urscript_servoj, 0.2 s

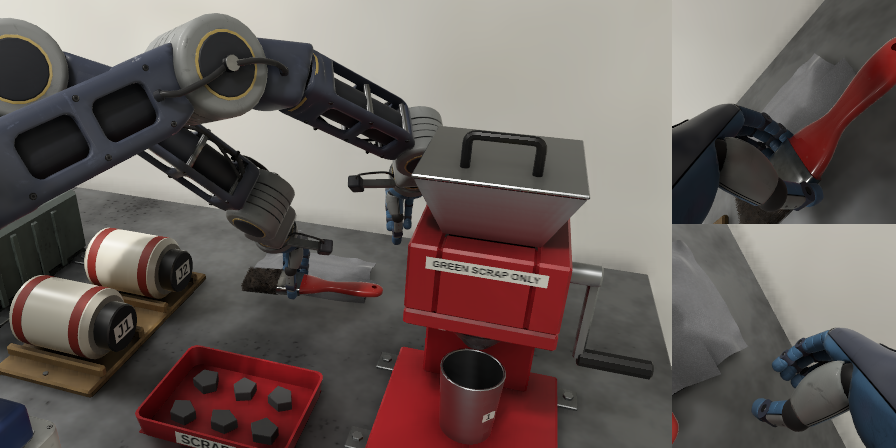R joints 23 70 -20 53 -115 -48 94, 849 -421 121, 0 -1 -100, 95 31 0, 32, tips 12 17 104, 18 61 105, 4 62 105, -10 62 102. L joints -36 71 14 65 -76 40 105, 757 -284 53, 4 -2 -100, -99 -13 -3, 45, tips 13 -8 105, 18 -66 106, 4 -66 105, -11 -65 102. Torso joints 665. Camera -31 -596 580, 85 27 -45, 30 -95 1
servoj([0.3938, 1.2154, -0.3506, 0.9240, -2.0023, -0.8414, 1.6475]) # right
rq_move(155) # right
set_thumb([0.012, 0.017, 0.104]) # right
set_index([0.018, 0.061, 0.105]) # right
set_middle([0.004, 0.062, 0.105]) # right
set_ring([-0.010, 0.062, 0.102]) # right
servoj([-0.6303, 1.2306, 0.2441, 1.1293, -1.3236, 0.6932, 1.8342]) # left
rq_move(113) # left
set_thumb([0.013, -0.008, 0.105]) # left
set_index([0.018, -0.066, 0.106]) # left
set_middle([0.004, -0.066, 0.105]) # left
set_ring([-0.011, -0.065, 0.102]) # left
set_torso([0.665])

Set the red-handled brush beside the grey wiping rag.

servoj([-0.6607, 1.2449, 0.2608, 1.1154, -1.2787, 0.7549, 1.8227]) # left
rq_move(158) # left
set_thumb([0.014, -0.040, 0.098]) # left
set_index([0.017, -0.048, 0.102]) # left
set_middle([0.004, -0.056, 0.103]) # left
set_ring([-0.011, -0.061, 0.101]) # left
